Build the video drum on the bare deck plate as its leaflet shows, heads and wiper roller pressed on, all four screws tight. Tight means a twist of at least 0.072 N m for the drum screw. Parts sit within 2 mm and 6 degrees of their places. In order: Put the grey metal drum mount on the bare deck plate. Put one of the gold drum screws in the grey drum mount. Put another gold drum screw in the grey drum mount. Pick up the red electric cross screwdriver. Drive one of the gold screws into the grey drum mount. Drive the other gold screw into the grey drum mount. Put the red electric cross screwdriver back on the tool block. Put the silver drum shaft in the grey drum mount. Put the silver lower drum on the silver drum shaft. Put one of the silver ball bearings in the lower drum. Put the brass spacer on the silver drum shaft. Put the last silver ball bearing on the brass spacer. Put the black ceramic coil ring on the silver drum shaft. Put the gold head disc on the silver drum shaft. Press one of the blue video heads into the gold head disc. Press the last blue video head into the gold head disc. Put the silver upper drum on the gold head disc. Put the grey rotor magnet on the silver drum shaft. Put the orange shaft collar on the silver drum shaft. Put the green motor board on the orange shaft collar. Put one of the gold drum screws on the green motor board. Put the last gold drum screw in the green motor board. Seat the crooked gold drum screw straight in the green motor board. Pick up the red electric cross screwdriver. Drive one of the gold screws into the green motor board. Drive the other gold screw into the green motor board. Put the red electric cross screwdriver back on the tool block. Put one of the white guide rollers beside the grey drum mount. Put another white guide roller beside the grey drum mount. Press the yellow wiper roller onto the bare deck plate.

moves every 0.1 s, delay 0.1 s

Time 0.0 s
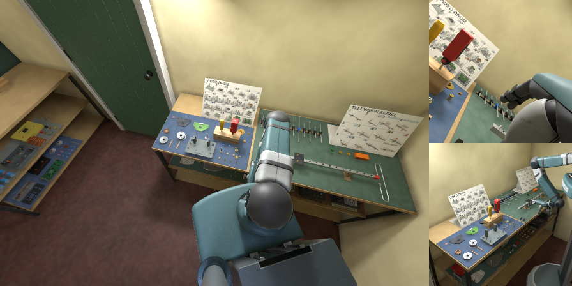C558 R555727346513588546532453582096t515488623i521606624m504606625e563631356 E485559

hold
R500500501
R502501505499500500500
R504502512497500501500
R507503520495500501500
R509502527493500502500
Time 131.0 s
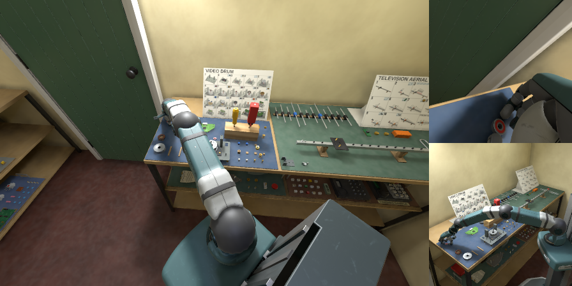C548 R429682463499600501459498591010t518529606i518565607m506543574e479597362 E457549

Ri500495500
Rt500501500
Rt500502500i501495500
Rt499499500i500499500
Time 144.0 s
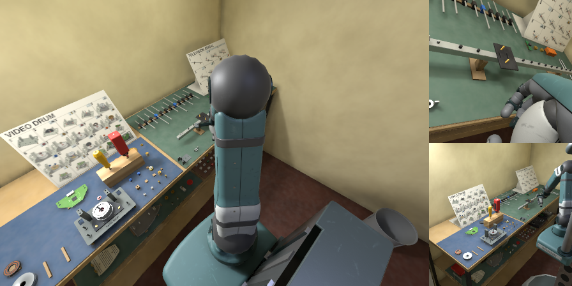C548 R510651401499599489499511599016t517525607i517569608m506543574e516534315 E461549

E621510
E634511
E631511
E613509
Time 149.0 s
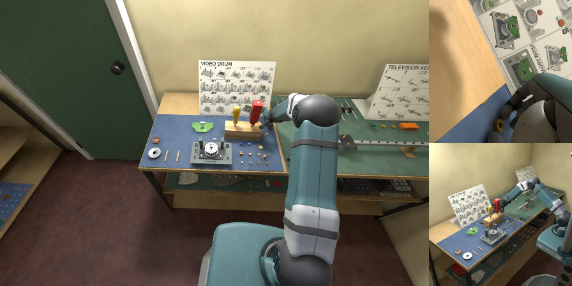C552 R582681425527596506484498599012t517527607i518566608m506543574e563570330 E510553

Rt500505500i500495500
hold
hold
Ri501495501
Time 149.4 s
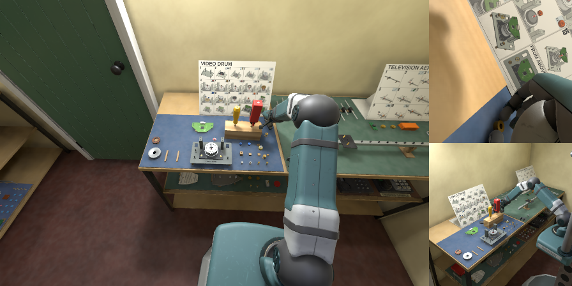C552 R581681425527596506484498599006t517532607i518561607m507543574e563570330 E510553

Rt500502500
Rt500502500i500495500
Rt501499500i500499500
R501502499t501501499i500498499m500500499
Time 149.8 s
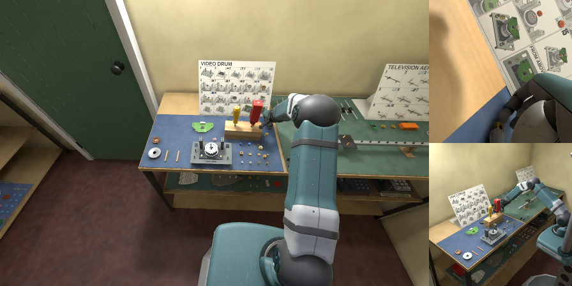C552 R581680425527596506484498599003t517533607i518558608m507543574e563570330 E510553

Rt501503498i501496498m500500497
Rt501505497i501495497
Rt500504498m500500497
Rt500505498i501494498m500500497
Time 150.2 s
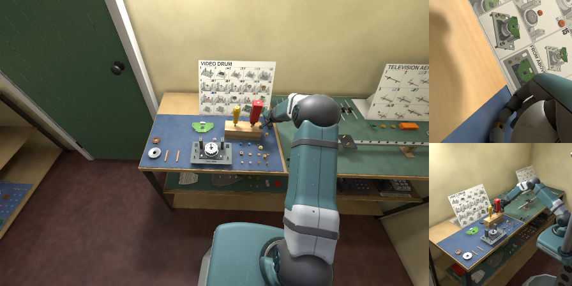C552 R581681425527596506484498599002t518534606i519558607m507543571e563570330 E510553

Rm500500497
Rm500500497
hold
Rm500500497
R501501499
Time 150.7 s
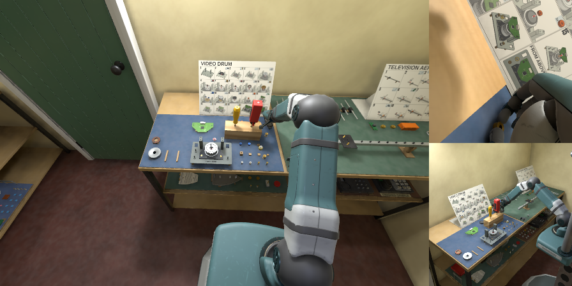C552 R581681425527596506484498599002t518534606i519558608m507544567e563570330 E510553

R501499499i501494497m500500497
R501495500
R500490500t500504498i501495497m500501498
R499484495t500502499i501496498
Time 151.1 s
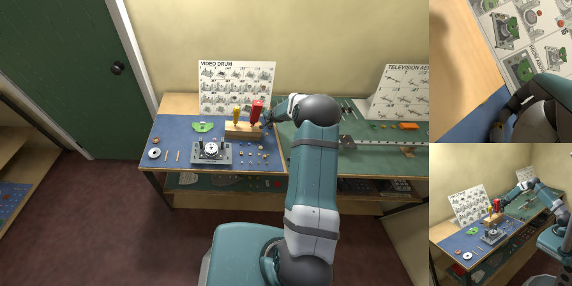C552 R582679425527596506484498599002t518534606i518558608m507544564e563569329 E510553

R497480488t500501499i501497498m500501501
R494478477m500500502
R491478467t500502499m500500503
R488479459500499500500
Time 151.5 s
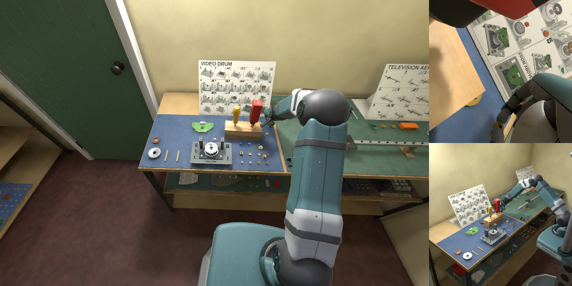C552 R580671418527596506484498599003t518534606i519558608m507545565e561558321 E510553

R486481455i500496498
R482484454499498500500t500503499m500500499
R479486455499497500500t500504498i501495497m500500498
R475487457499496500500i501494497
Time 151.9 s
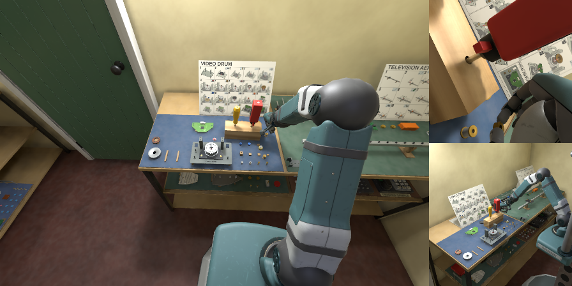C552 R572663399527596508482498598003t518534606i518558608m507545565e557545308 E510553

R471488459499495500500t500505498m500500498
R467489462499494500500
R462490466499492500500
R457491471499491500500
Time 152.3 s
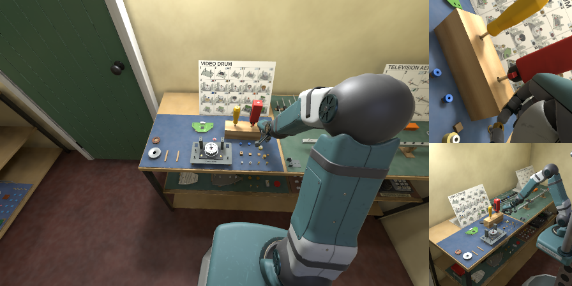C552 R560658382527596510473498596002t517534606i518558608m507545563e552537295 E510553

R454492476499490501500
R451493482499488501500
R448494487499487500500
R446495492500487500500
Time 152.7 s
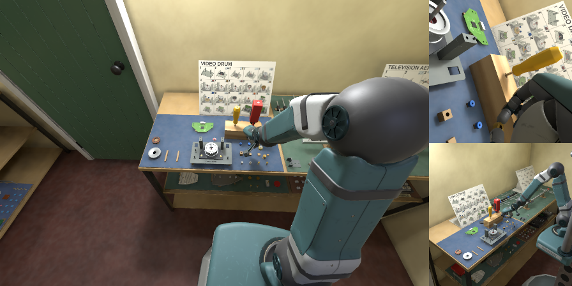C552 R541655373525596513458498591002t517534606i518558608m507545563e546533288 E510553

R445495496500487501500
R444496500500488501500
R445497503499488501500
R451498506500490501500
